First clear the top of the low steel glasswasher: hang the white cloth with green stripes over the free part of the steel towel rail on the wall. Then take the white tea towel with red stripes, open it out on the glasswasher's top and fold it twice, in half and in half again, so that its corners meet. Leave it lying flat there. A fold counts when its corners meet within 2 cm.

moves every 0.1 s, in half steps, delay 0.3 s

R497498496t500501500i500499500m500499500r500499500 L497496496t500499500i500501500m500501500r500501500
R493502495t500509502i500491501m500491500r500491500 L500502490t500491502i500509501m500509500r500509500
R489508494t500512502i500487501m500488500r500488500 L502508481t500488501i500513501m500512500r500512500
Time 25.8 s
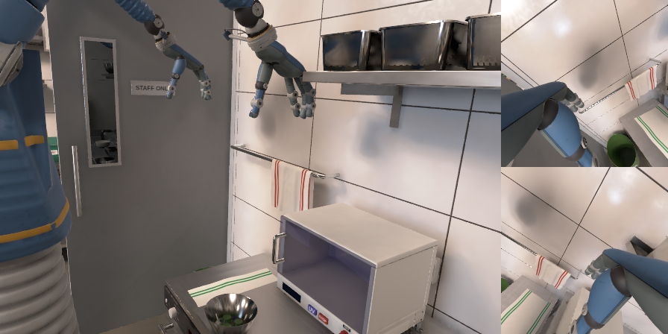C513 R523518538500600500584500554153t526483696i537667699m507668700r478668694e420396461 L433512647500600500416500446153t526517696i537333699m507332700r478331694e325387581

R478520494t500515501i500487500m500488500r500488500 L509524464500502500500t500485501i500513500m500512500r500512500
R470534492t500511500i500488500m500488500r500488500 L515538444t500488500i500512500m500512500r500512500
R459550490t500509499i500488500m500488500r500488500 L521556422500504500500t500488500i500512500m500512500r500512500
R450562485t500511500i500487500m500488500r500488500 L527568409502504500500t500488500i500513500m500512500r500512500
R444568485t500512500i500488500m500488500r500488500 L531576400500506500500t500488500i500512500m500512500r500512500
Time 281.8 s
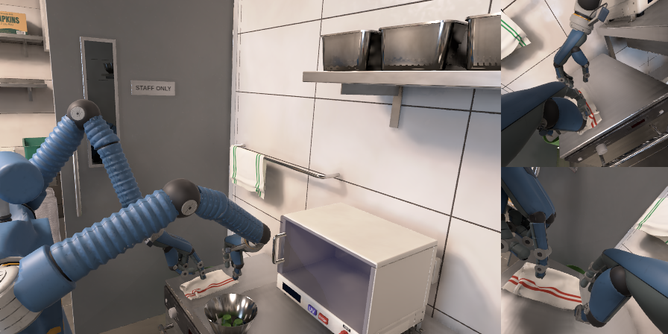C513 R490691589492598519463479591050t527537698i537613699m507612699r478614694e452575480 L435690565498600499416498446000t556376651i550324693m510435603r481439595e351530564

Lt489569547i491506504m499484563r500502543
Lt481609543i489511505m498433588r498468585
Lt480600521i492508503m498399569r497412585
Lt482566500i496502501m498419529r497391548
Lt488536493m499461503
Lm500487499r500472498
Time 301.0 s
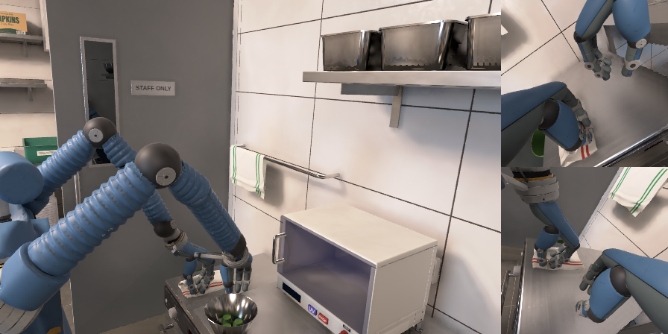C513 R490690546500600506513494599030t526547698i537603699m507603699r478604694e445546451 L455705573495600496416494447008t526443698i537410700m507408699r478405693e369544553

L503500504t500494500i500505500m500505500r500505500
L503498504t500494500i500506500m500505500r500505500
Lt500498499m500505500r500505500
L498500502t501494498i500503499m500501500r500507500
Lt502482494i499510496m501504498
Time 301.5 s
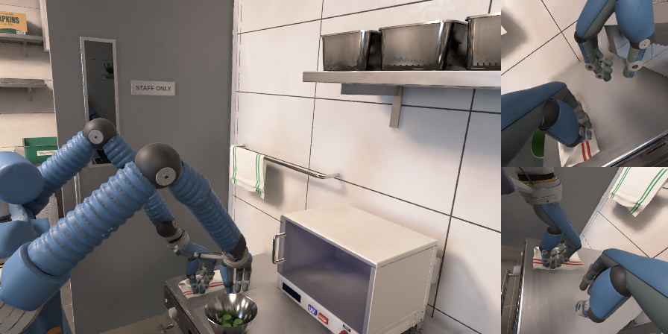C513 R490690546500600506513494599030t526547698i537603699m507603699r478604694e445546451 L456705574495600496416494447000t526439700i537416701m507415700r478412693e370545551

Lt503470490i499516494m501506496
Lt504463486i498521492m501509496
hold
hold
hold
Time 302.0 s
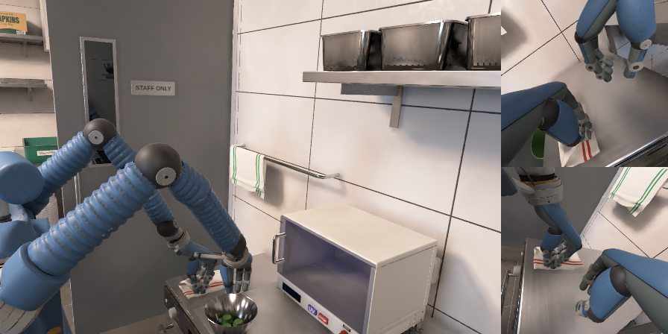C513 R490690546500600506513494599030t526547698i537603699m507603699r478604694e445546451 L457705574495600497416494447000t526438699i537417701m507419699r478419693e370545551

Lt505464486
L496498501
L494494501
L492490502e503504504
L491484504e498498509
L489476504e491492508
L487468505e488488500
L485466505e486486501
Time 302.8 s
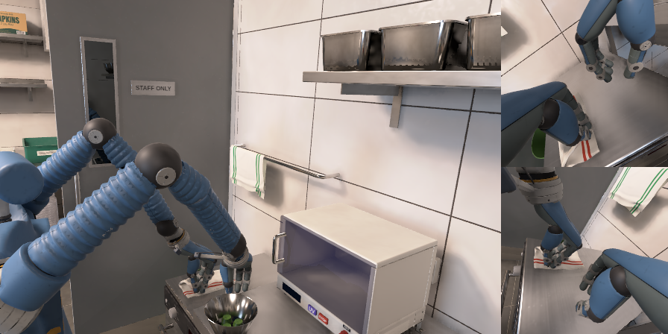C513 R490690547500600506513494599030t526547698i537603699m507603699r478604694e445546451 L456703574495600497416494447000t525438699i536417701m507419699r478419693e369544552

L487470505e489490506
L489478506e493494516
L491488504e500500518
hold
hold
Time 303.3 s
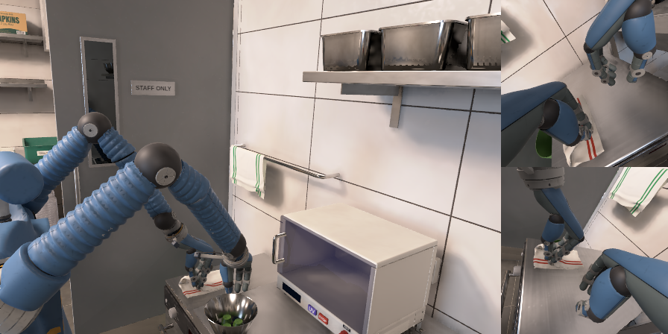C513 R490690546500600506513494599030t526547698i537603699m507603699r478604694e445546451 L454697575495600497416494447000t525438699i536417701m507419699r478419693e364539553

hold
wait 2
L494500501
hold
hold
L494500501
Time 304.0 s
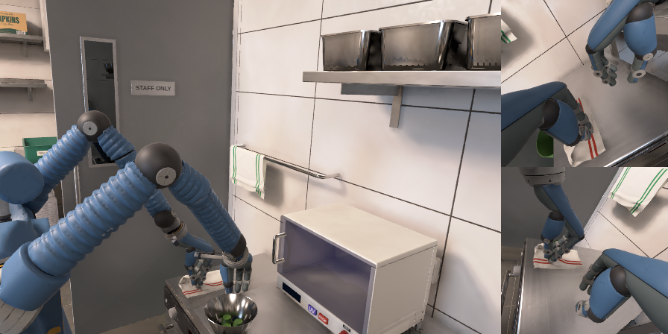C513 R490690546500600506513494599030t526547698i537603699m507603699r478604694e445546451 L454696575495600497416494447000t525438699i536417701m507419699r478419693e364539555

hold
hold
hold
hold
hold
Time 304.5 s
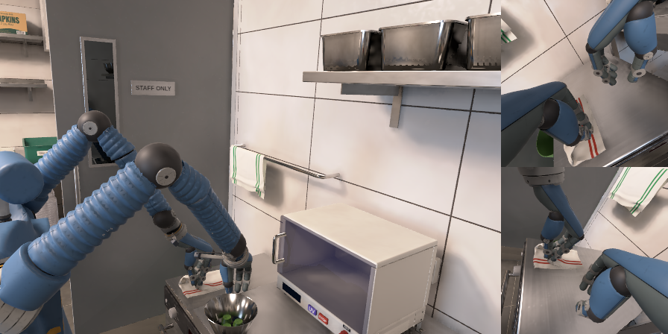C513 R490690546500600506513494599030t526547698i537603699m507603699r478604694e445546451 L454697575495600497416494447000t525438699i536417701m507419699r478419693e364539555

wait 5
R495496503500498500500t500503500i500499500m500498500r500498500 L493494504498500498500e501504524
R493496507500494500500t500506500i500497500m500495500r500495500 L487488509493500495500e490500551
R490496512500488500500i500497500 L480478520488498492500e473492589
R487498519500484498500t500505500i500496500m500495500r500495500 L471470528484498489500
R484498524500480498500t500505500i500496500m500495500r500495500 L465466538479498488500e438494641
R479500529500478500500i500496500m500495500r500495500 L459466541475500487500e427502653
R476502531500474500500t500505500i500496500m500495500r500495500 L458472545473500485500e421516654
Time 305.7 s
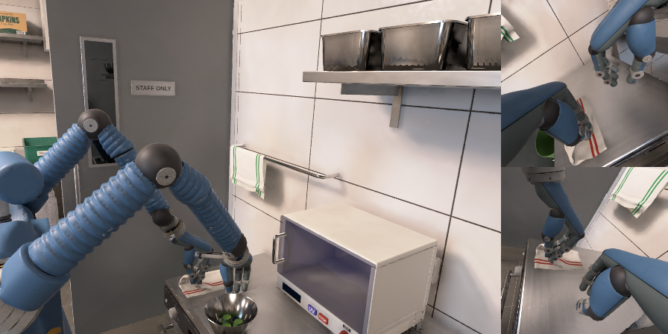C513 R489689548500600506508494600021t527552698i537600699m507598699r478599694e445546453 L452694577498600493416495446000t525438699i536417701m507419699r478419693e358536569

R474504536500474500500i500496500m500496500r500496500 L458478545473500485500e416530653
R472506542500472500500i500496500m500497500 L458488547473500485500e415546647
R469508547500472500500i500496500 L459494549473500485500e410560644
R467508549500472500500t500502499i501500500 L459498549473500485500e409568636
R468508545500472500500t500507498i500499499m500498499 L461500549475500485500e410574622
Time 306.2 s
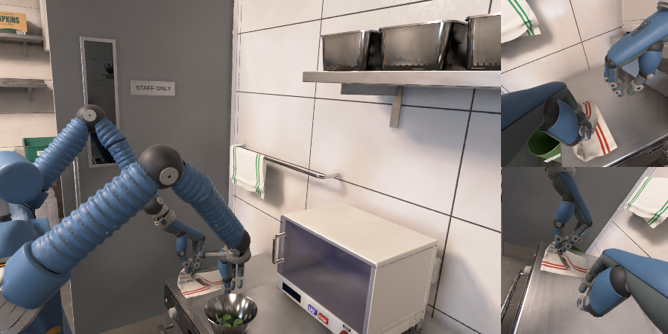C513 R485690555499600505489495599007t527559698i537593699m507591700r478591694e444550462 L445687585510596475415495447000t525438699i536417701m507419699r478419693e337540606

R473508538502476500500t499500500i500499500m501500500 L467500539477500488500e423570597
R481504526502484500500m500500501 L475500527484500491500e444558568
R489502515502490500500t500497501m500501501 L487496515489498496500e469538541
Le493518518
hold
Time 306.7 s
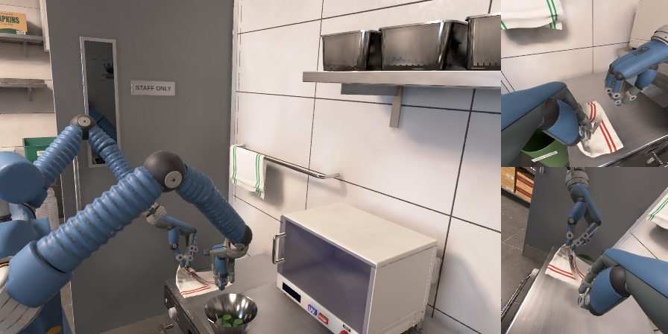C513 R478693566498600504467495594002t526562697i537591699m507589699r478591694e444556471 L437687595520588457414495449000t525438699i536417701m507419699r478419693e316554632

hold
hold
hold
hold
hold
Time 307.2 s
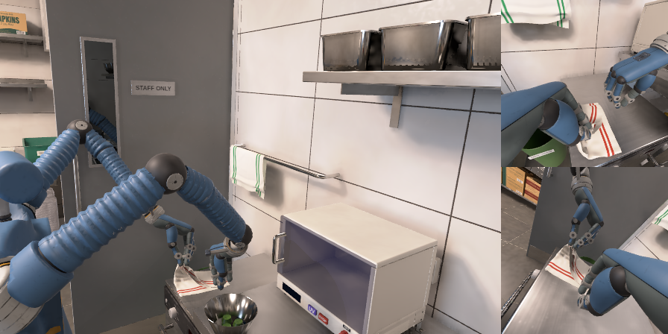C513 R477693567498600505464495593004t527560698i537590699m507590700r478591694e445557472 L436687596522586454415494448000t525438699i536417701m507419699r478419693e313556634

R501496496 L503496495
R503496493 L503494493
hold
hold
L500496498
hold
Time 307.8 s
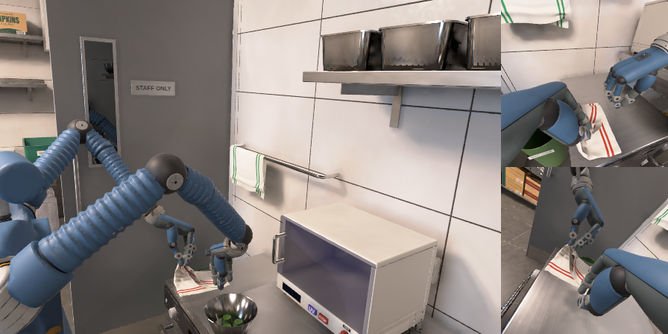C513 R477693567498600505464495593004t527560698i537590699m507590700r478591694e445556472 L436686596522586454415494448000t525438699i536417701m507419699r478419693e314556634

hold
R486500503498502498500
R469504510493502497500
R447510521489502496500
R432512526487502494500
R424514527487504494500
R426514527487504494500e431496575
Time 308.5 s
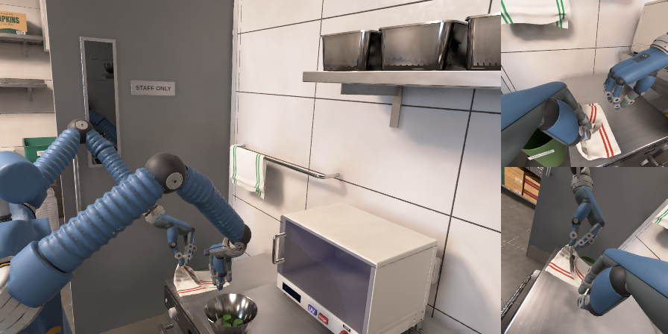C513 R474694568499600503465497594004t527560698i537590699m507590700r478591694e441555475 L436686596522586454415494448000t525438699i536417701m507419699r478419693e314556634

R437512523487504494500e438502569
R453510518491502496500e452506554 L500498498502500498500
R473504509
R488500500 L499498496
hold
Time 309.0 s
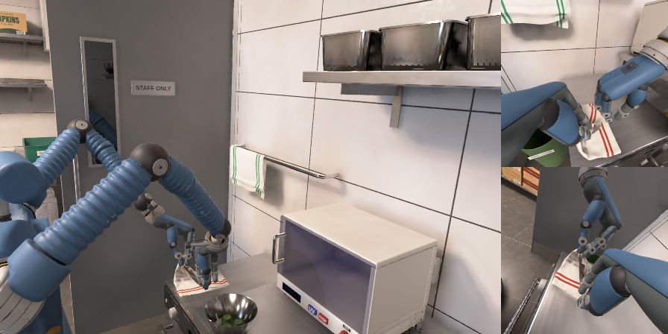C513 R458698574503599490469510594004t527560698i537590699m507590700r478591694e427552489 L436686596522586454415494448000t525438699i536417701m507419699r478419693e314556634

R499496496500500502500
hold
hold
hold
R500506498
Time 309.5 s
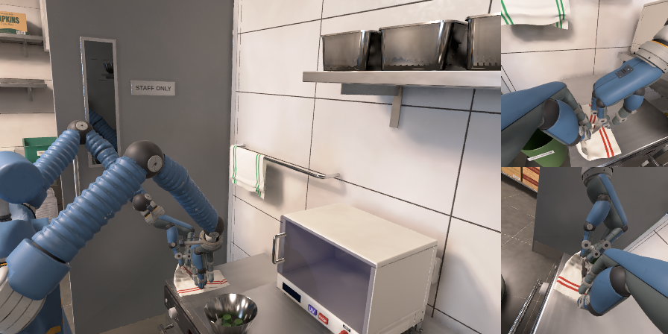C513 R457698574503599490469510594004t527560698i537590699m507590700r478591694e426552490 L437686596522586455415495448000t525438699i536417701m507419699r478419693e313557634

R500514498
R500526498
R499530496
R497528496
R497522496
